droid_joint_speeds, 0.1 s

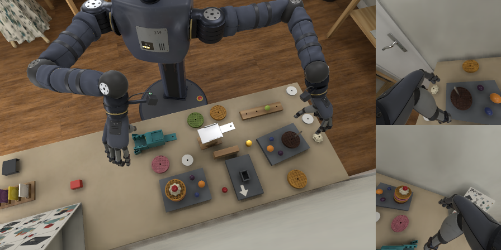R joints 98 15 -73 92 -118 99 -109, 568 9 261, 0 0 -100, 100 0 0, 96, tips 15 -12 123, 21 106 124, 4 106 125, -13 107 122, -28 104 102. L joints 91 115 -88 107 67 -62 58, 356 653 130, 16 -11 -98, -55 -84 1, 85, tips 15 3 124, 23 -95 127, 6 -97 125, -10 -40 66, -21 -39 60. Torso joints 604. Camera 746 233 932, -37 -6 -92, -13 99 -2

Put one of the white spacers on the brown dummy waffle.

[0.00, 0.00, 0.00, 0.00, 0.00, 0.00, 0.00, 0.00, 0.000, 0.000, 0.000, 0.000, 0.000, 0.000, 0.000, 0.000, 0.000, 0.000, 0.000, 0.000, 0.000, 0.000, 0.000, -0.12, 0.15, -0.20, -0.06, -0.40, -0.10, 0.25, 0.14, 0.000, -0.012, 0.000, 0.000, -0.012, 0.000, 0.001, 0.019, 0.000, 0.000, 0.000, 0.000, -0.005, -0.009, 0.003, -0.002]
